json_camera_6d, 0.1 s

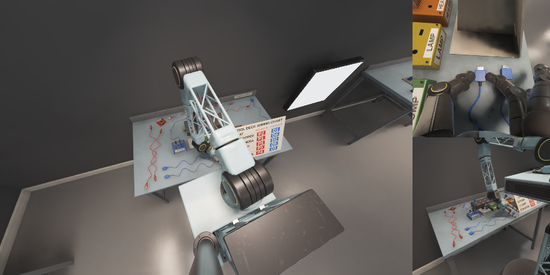R 132 118 1127, 64 26 72, 27 80 -53, 20, tips 0 -25 176, 30 114 166, 0 19 178, -30 116 164. Camera 1891, 0 -53 -85
{"arm": {"position": [0.132, 0.118, 1.127], "rotation": [0.719, -0.536, -0.443, 0.271, 0.803, -0.531], "gripper": 0.020, "thumb": [0.000, -0.025, 0.176], "index": [0.030, 0.114, 0.166], "middle": [0.000, 0.019, 0.178], "ring": [-0.030, 0.116, 0.164]}}

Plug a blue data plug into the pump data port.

{"arm": {"position": [0.132, 0.117, 1.129], "rotation": [0.719, -0.529, -0.451, 0.273, 0.812, -0.517], "gripper": 0.005, "thumb": [0.000, -0.016, 0.173], "index": [0.030, 0.106, 0.171], "middle": [0.000, 0.008, 0.173], "ring": [-0.030, 0.110, 0.169]}}
